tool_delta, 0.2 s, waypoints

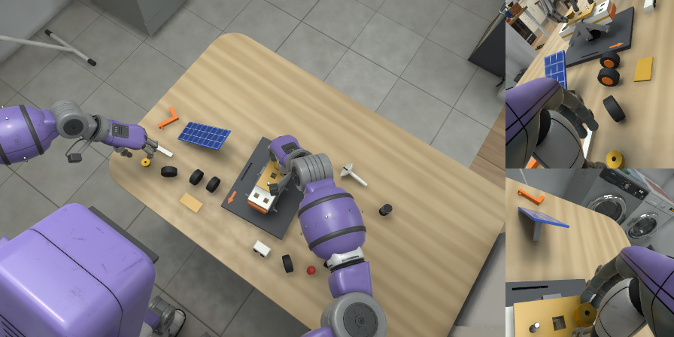R 73 942 355, 0 100 -1, -35 1 94, 32, tips 16 23 125, 24 69 126, 7 70 125, -10 40 59. L -304 981 399, 0 100 1, -100 0 -9, 38, tips 15 -20 124, 24 -73 126, 6 -73 125, -10 -41 66. Base. Camera 1058, 0 94 34, 100 0 0

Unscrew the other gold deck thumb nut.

R500501500499501540505t499498500i500503500m500504500r500500506 L500501501500501500499t500499500i500501500m500500500r500500500
